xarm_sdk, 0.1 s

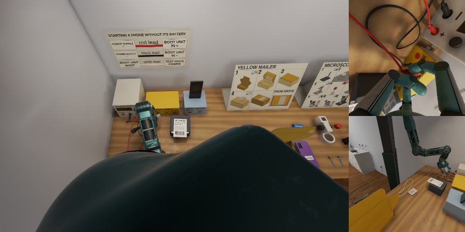R 458 -204 83, 41 -35 -84, 64 -54 54, 21, tips 0 29 104, 11 6 136, -13 8 135. Base. Head -42 62. Camera 78 -44 861, 35 -31 -88, -67 -74 0
arm.set_servo_cartesian([458.0, -203.9, 83.1, 147.2, 0.1, 49.6])
arm.set_gripper_position(123)
arm.move_thumb(0.0, 29.2, 103.7)
arm.move_index(10.9, 6.3, 135.6)
arm.move_middle(-13.1, 7.5, 135.0)
base.move(0.0, 0.0, 0.0)
head.move(-41.9, 61.9)

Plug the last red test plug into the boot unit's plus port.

arm.set_servo_cartesian([459.0, -204.6, 83.4, 147.1, 0.1, 50.2])
arm.set_gripper_position(38)
arm.move_thumb(0.0, 29.1, 103.8)
arm.move_index(2.2, 1.6, 129.0)
arm.move_middle(-4.6, 3.0, 128.6)
head.move(-41.8, 61.9)
